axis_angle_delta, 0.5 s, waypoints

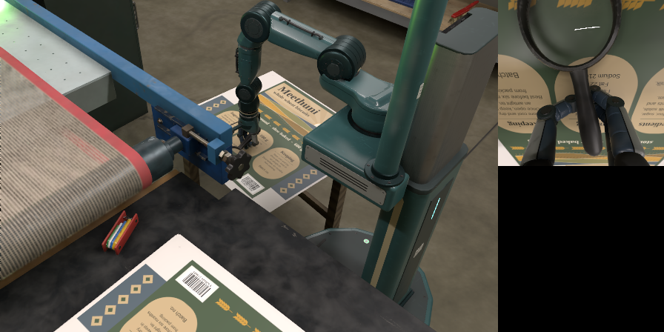R 465 47 627, 0 0 -100, 100 -7 0, 0, tips 0 2 116, 10 1 119, -10 1 119. Camera -382 937 1701, 50 -53 -69, -72 -69 1

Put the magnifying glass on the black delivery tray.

position: -3.2 3.1 17.8; rotation: -0.01 -0.01 1.00 11.4; thumb: 0.0 1.7 -1.2; index: 0.0 -1.6 -0.9; middle: 0.0 -1.7 -0.9
